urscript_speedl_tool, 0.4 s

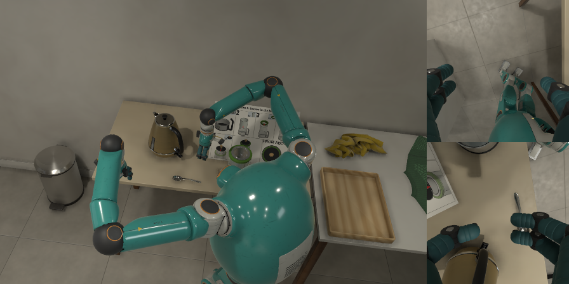R 59 1311 1172, 0 100 0, -33 0 -94, 34, tips 0 -29 129, 12 22 131, -12 22 131. L -256 1136 822, 0 100 0, 40 0 92, 111, tips 0 64 145, 12 -63 146, -12 -63 146. Base. Camera 1469, 5 72 69, 100 -7 0

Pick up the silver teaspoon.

speedl(in_tool([-0.041, 0.114, 0.169, 0.01, -0.01, -0.48]), a=5) # right
rq_move(205) # right
set_thumb([0.000, 0.015, -0.003]) # right
set_index([0.000, -0.004, -0.001]) # right
set_middle([0.000, -0.004, -0.001]) # right
speedl(in_tool([0.000, 0.000, 0.000, 0.00, 0.00, 0.00]), a=5) # left
rq_move(31) # left
set_thumb([0.000, 0.000, 0.000]) # left
set_index([0.000, 0.000, 0.000]) # left
set_middle([0.000, 0.000, 0.000]) # left
set_base([0.000, 0.000, 0.000])
